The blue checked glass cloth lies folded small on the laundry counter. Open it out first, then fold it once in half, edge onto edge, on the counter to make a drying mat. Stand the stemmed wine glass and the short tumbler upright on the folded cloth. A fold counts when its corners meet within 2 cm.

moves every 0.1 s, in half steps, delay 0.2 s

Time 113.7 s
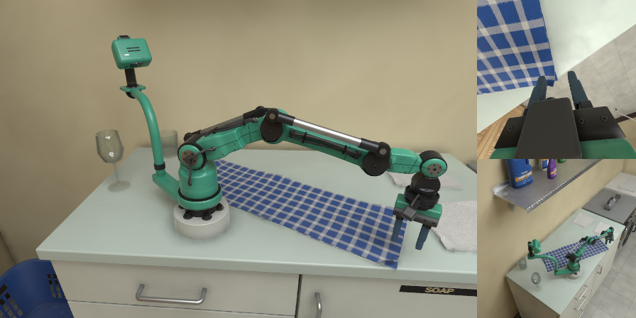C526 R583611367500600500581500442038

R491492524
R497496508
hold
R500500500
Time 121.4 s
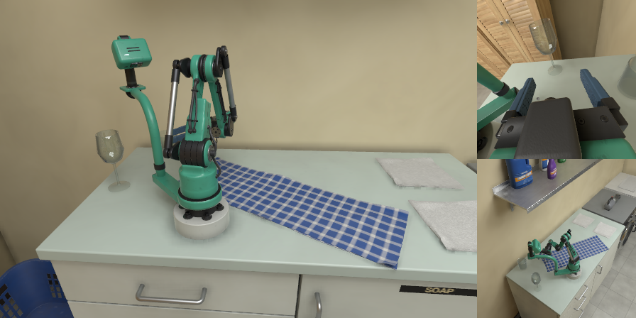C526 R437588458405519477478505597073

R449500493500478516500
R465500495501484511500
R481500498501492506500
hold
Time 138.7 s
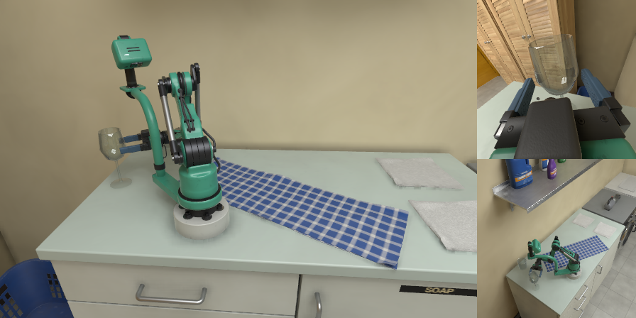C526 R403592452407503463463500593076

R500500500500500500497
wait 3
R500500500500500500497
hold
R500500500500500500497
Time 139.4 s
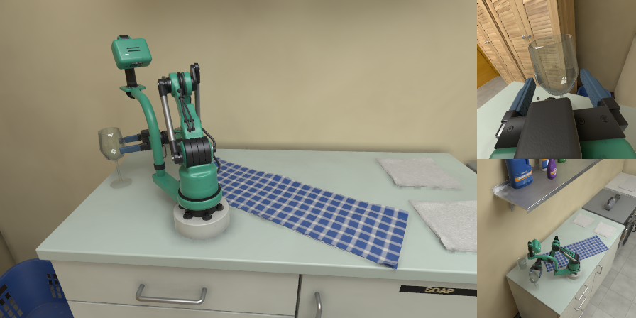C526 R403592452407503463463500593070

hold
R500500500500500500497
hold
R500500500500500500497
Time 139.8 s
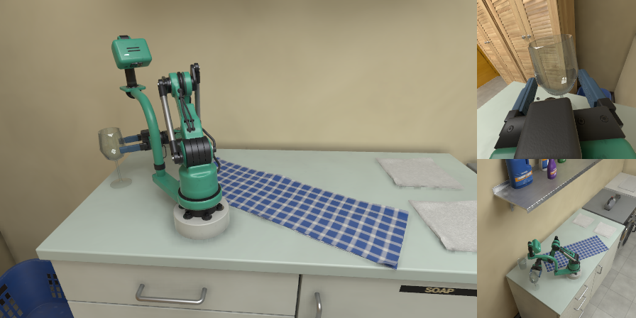C526 R403592452407503463463500593064

hold
R500500500500500500497
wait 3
R505498504
R509496505
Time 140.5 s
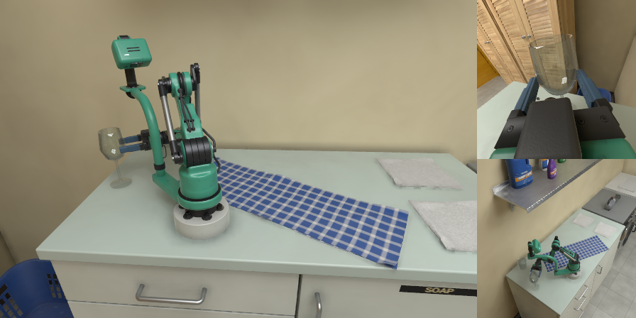C526 R403592452407503463463500593062

R515496507
R518498509
R518500512
R518500512
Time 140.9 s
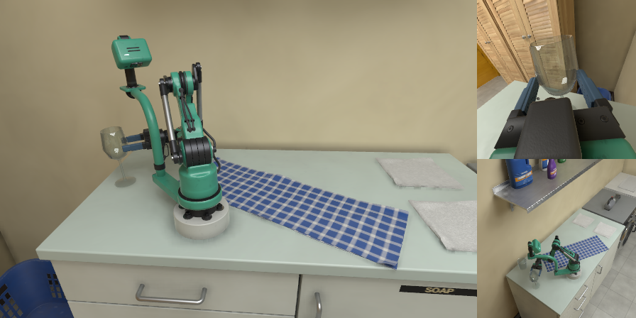C526 R406592453407503463463500593062

R521500512500500500497
R521498512
R521498512
R520500511
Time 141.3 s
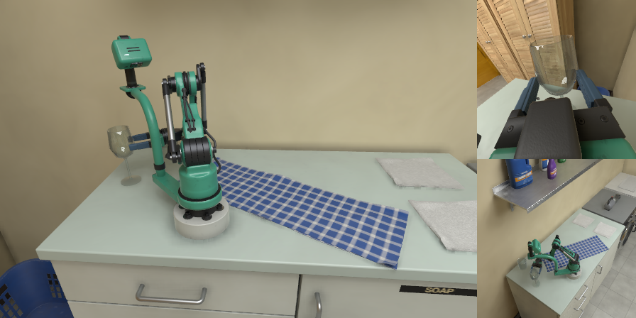C526 R411592456407503463463500593062

R521500512
R521500512
R521500512
R520500511
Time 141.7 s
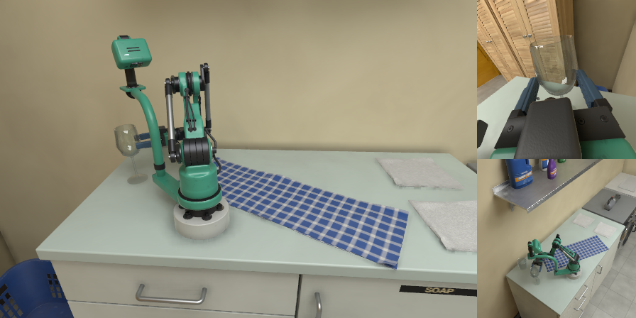C526 R415592458407503463463500593062

R512498507
hold
hold
hold
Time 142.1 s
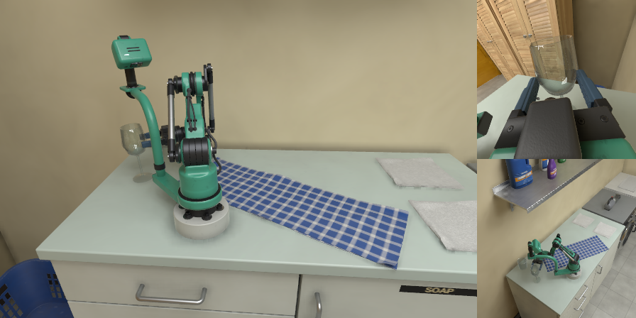C526 R418592460407503463463500593062

R500502500
R500506500
hold
hold
hold
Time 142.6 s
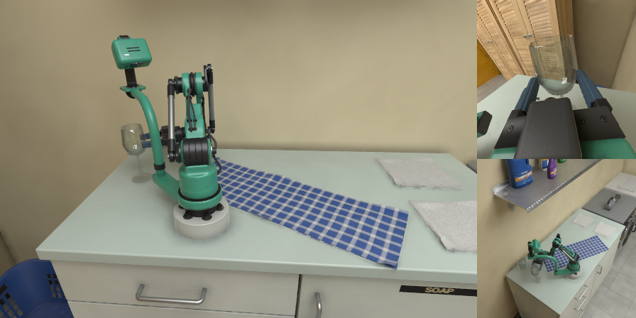C526 R418592460407503463463500593062

R498500499500500500515
hold
hold
hold
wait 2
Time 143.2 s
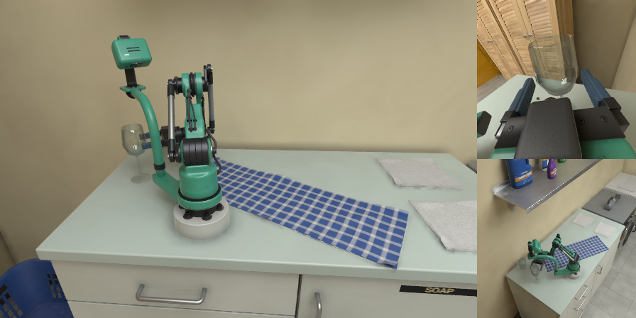C526 R417592460407503463463500593076

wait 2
R508514503502496494500
R513530506506494487488
R513546506509494479500
R509558505511494473470
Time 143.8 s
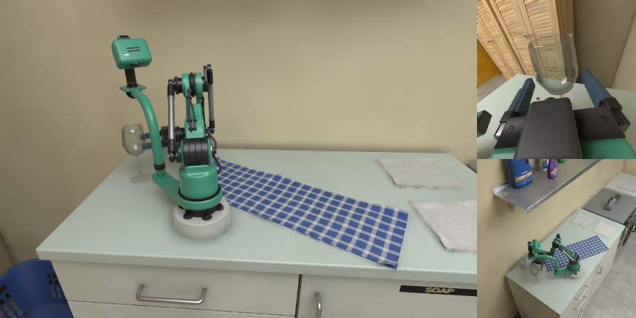C526 R418594460408506462462500592076

R503564502515496468500
R499560502515498468462
R497548500513500474500
R499534502509500482500
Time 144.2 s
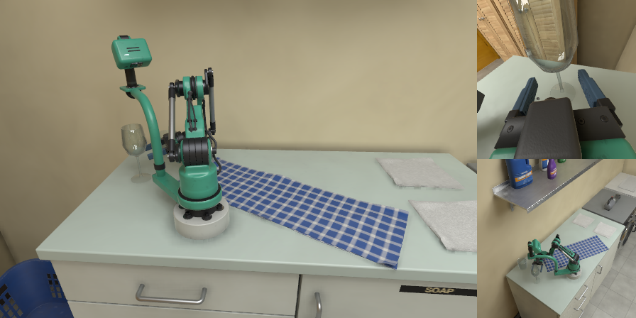C526 R420606461412527460459500591045

R499520502506500489500
R500506500
hold
hold
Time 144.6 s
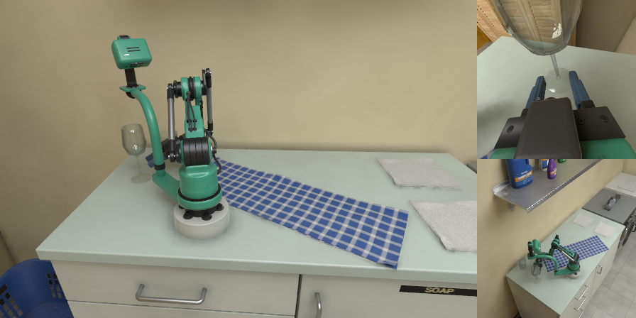C526 R419612461416539462459500591038

R487502494
R476504488
R468504485
R468504485
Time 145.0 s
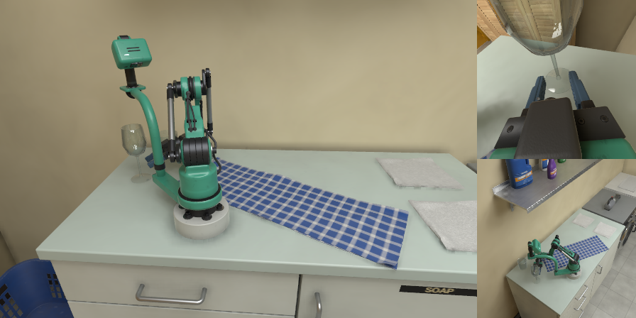C526 R418613460416539462459500591038

R468504485
R473504486
R483504492
hold
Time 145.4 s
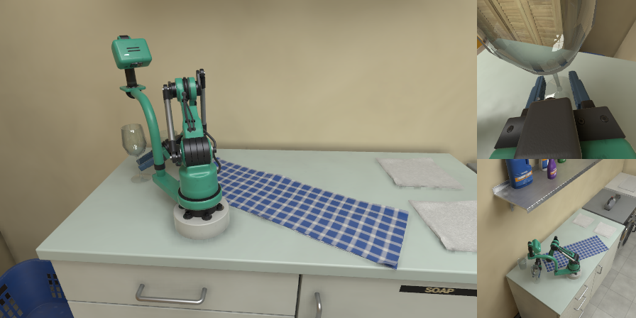C526 R411614457416539462458500591038

R500500500
R500498500500500500462
hold
R500500500
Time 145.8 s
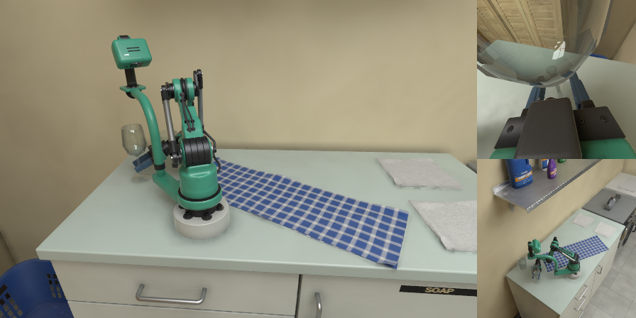C526 R410614456416539462459500591038

hold
hold
hold
hold
